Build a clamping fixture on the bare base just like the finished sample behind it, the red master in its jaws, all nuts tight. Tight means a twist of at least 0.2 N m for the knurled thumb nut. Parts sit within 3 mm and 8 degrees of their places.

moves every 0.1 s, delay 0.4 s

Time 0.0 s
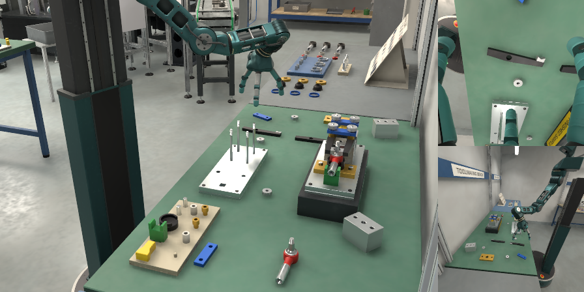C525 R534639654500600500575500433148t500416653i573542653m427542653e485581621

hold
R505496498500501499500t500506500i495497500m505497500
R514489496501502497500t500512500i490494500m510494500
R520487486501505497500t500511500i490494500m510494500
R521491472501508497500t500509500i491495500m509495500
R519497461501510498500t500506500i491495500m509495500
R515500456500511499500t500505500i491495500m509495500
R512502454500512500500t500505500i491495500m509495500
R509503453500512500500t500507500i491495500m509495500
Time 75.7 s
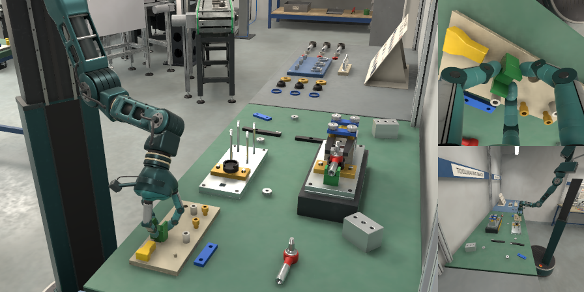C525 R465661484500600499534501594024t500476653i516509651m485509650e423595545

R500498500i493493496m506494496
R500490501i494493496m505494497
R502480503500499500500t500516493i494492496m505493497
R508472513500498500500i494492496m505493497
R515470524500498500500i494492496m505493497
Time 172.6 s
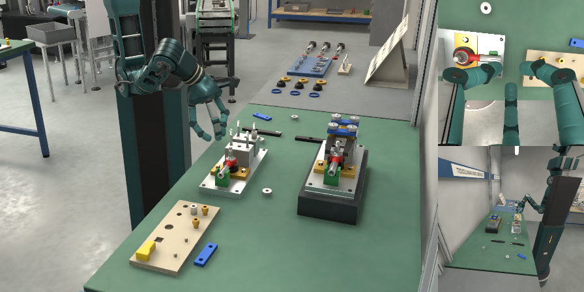C525 R495626532527593475431500428027t500478652i519511653m481511652e437603584

R488533477504501506500
R494538487509500508500
R498536493513500510500
R501537496515500510500
R501537497515501509500
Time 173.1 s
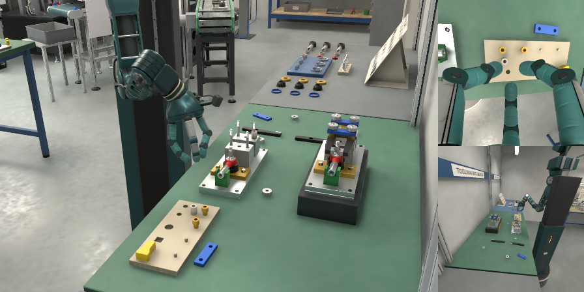C525 R484633511519594471427494432027t500478652i519511653m481511652e439601574

R500533498512501507500
R500525499508500505500
R500514500504500502500
hold
hold
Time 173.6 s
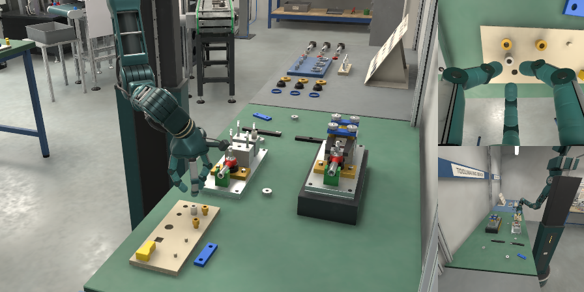C525 R483653509502600496427499432027t500478652i519511653m481511652e445596561

hold
R500507500500499500500
R500514500
R501515500
R501513500
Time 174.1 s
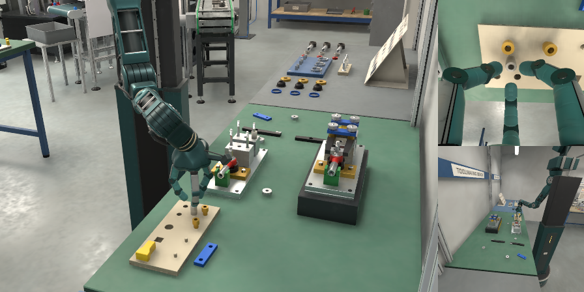C525 R483657510500600500427500432027t500478652i519511653m481511652e446595559

R500508500
hold
hold
Rt500502500i497498500m502499500
Rt500505500i495497500m504498500
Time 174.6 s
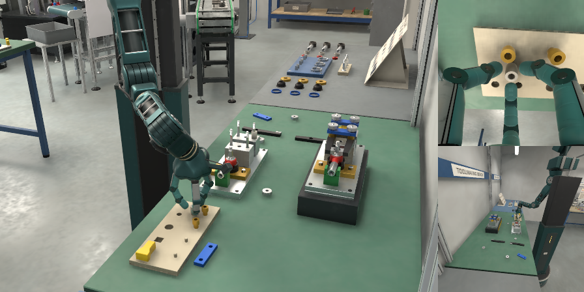C525 R483663510500600500428500431027t500478652i519511653m481511652e446594558

hold
Rt500505500i495497499m504498500
Rt500505500i495497499m504498500
Rt500505500i495497500m504498500
Rt500501499i498499499m501499499
Rt500506496i491495494m509495495
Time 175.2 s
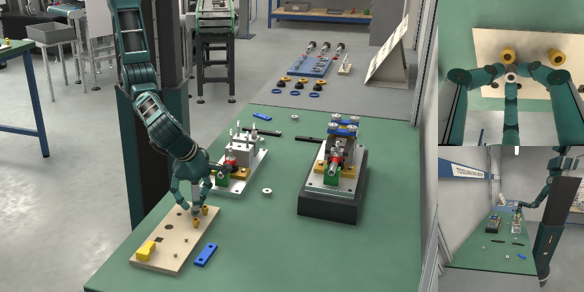C525 R483663509500600500428500431017t500483652i514508653m485509652e446594558

Rt500512493i484491489m516491490
Rt500516492i480489487m520489488
hold
hold
R500488500499500499500m518490489
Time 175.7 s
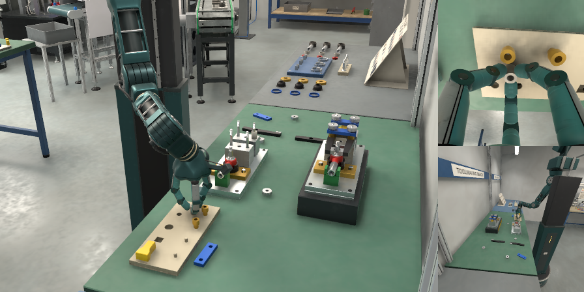C525 R483663509500600500428500431012t500485652i512507652m487508652e446594558

R500475500496500498500
R500464503491500495500
R500459506487499492500
R501461508484498490500
R503464511485498490500
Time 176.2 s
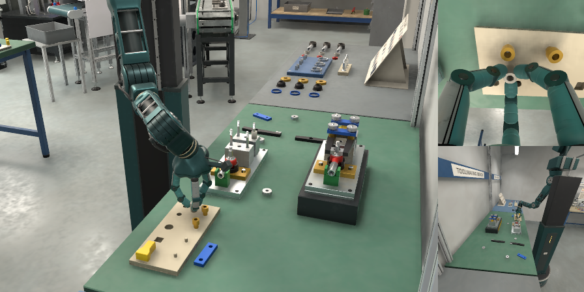C525 R483658509502600497428499431011t500485652i511506652m487507651e445596560

R507463518490499492500
R513462526495499494500
R518472536499497496500
R521484544502496497500
R523492550505495498500
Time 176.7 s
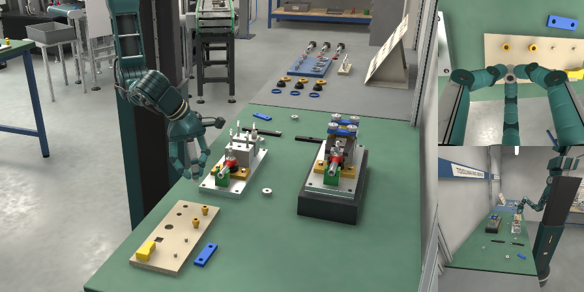C525 R485637514518595473429494430011t500485652i511506652m487507651e439601576

R523496551506495499500
R522498550507495500500
R520499550507495502500
R519499551508495504500i482489488m517489489
R519498551508494505500
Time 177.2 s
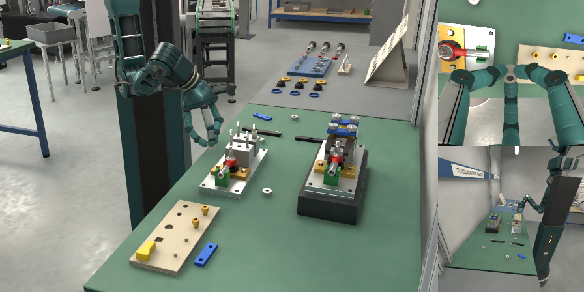C525 R496628538524595478433500425011t500485652i511506652m487507651e437603586

R519497552507493507500i483488488m517489489
R518497552507493508500t500516491i483488488m517489489
R516499552506492510500i483488488m517489489
R515501552504491510500i483488488m517489489
R515506550502490509500i483488489m517489489
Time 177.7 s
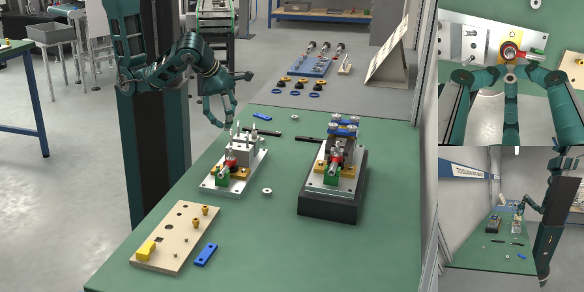C525 R506627567517598492441504419011t500485652i511506652m487507651e438603589

R513513544502491507500i483488488m517489489
R508517527501494503500i483488488m517489489
R503517510501497501500i483488488m517489489
R500511501i483488489m517489489
Ri483488489m517489489
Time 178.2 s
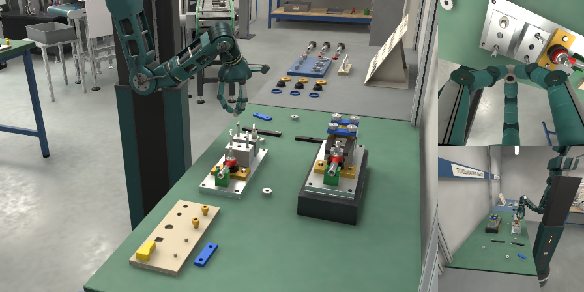C525 R514630596500600499456499410011t500486652i511506652m487507651e448602590

Ri483488489m517489489
Ri483488488m517489489
R501501501500500499500i483488488m517489489
R501504500501500498500i483488488m517489489
R500508500501500498500i483488488m517488489
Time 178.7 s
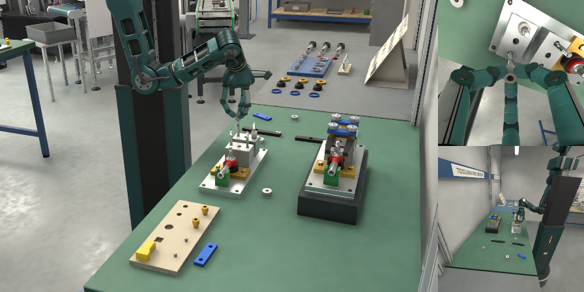C525 R514634597499600500457500410011t500486652i511506652m487507651e447602591

R500506499i483488488m517488489
R500502500i483488488m517488489
Ri483488488m517488489
Ri483488488m517488489
R500501500i483488488m517488489
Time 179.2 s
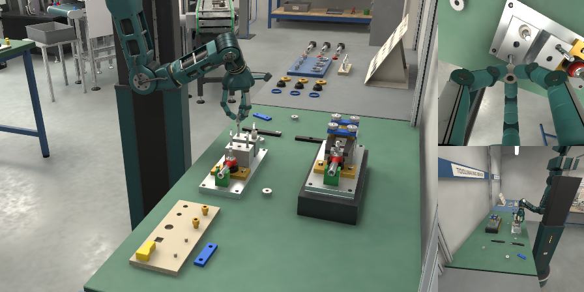C525 R514636597502600501457501410011t500486652i511506652m487507651e445602591

R500508500i483487488m517488489
R500515500i483487488m517488489
R500519500i483487488m517488489
R500520500i483487488m517488489
R500519500i483487488m517488489
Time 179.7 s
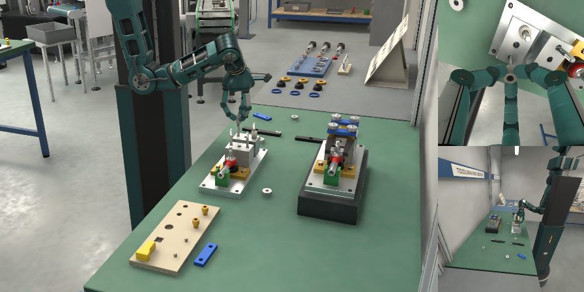C525 R514638597502600501457501410011t500486652i511506652m487507651e445602591

R500515500i483487488m517488489
R500508500i483487488m517488489
Ri483487488m517488489
Ri483487488m517488489
Ri483487488m517488489
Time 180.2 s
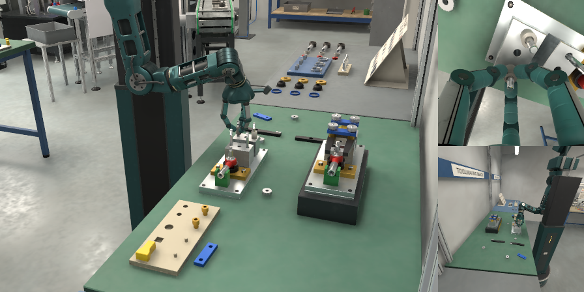C525 R514647597501600501457501410011t500486652i511506652m487507651e442603591

Rt500512494i487490492m513491492
Rt500504498i496496498m504497498
Rt500499500i501500500m499500500
Rt500499500
Rt500498500i501501500m499501500
Rt500498500i502501500m498501500
Rt500498500
hold
Rt500499500i503501500
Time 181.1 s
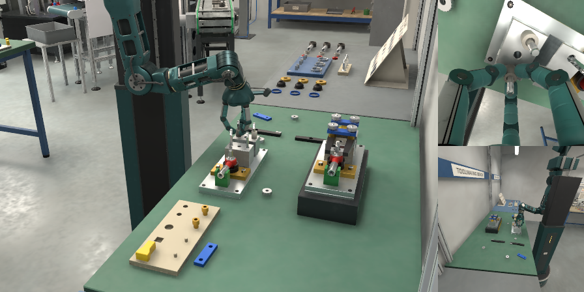C525 R514648597502600501457501410017t500483652i513508652m485509652e442603591

Rt500499500m499501500
R500499500t500499500
R500492500t500499500i502501500
R500485500
R500488500
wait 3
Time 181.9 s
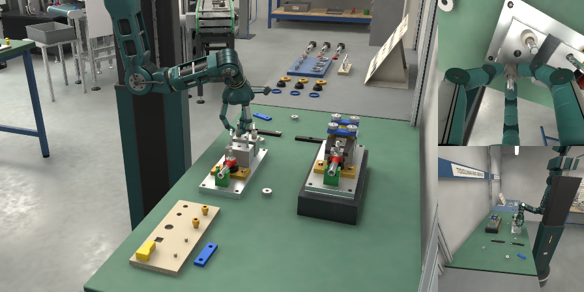C525 R514645597502600501457501410023t500480652i517510652m483510652e443603591

R500486499500501500500t500493500i505503500m494503500
R498471496500502500500t500488500i510506500m489506500
R495461489500505500500t500484500i514508500m485508500
R491458481500508500500t500483500i516509500m484509500
R487466471500513501500t500483500i516509500m484509500
R484479463500517501500t500482500i516509500m484509500
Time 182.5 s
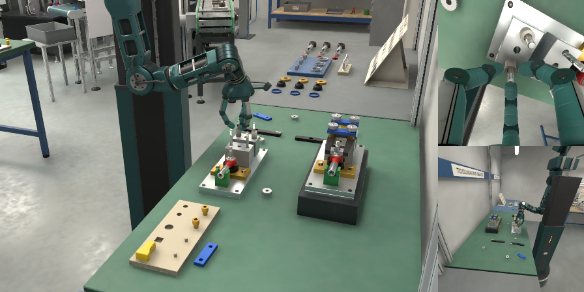C525 R514639596502600501456502410029t500476652i520511652m480511652e444602591

R483490461501518501500t500482500i516509500m484509500
R483497462500519501500t500485500i514508500m486508500
R483500464499519501500
R484500465500519501500
R485500465500519500500t500499500
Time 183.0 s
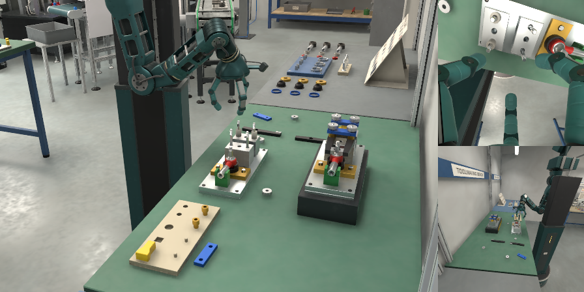C525 R508623582502600501437502422083t500449652i543525652m457525652e445602588

R485500466499519500500
R485500466499519501500
R485501466500518501500
R485501466500518501500
R485500466499518501500
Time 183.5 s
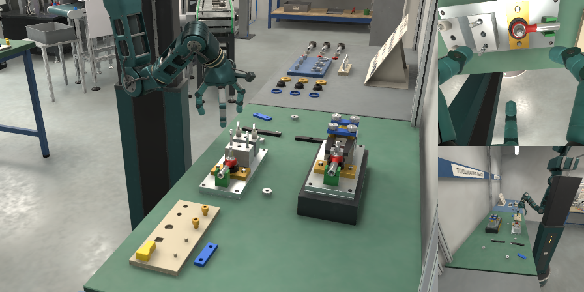C525 R500622562502600502414503449108t500438652i554531652m446531652e440603586

R485499465499519501500
R484500464499519501500
R484500463499519500500
R483500463499518500500
R483500462500518501500
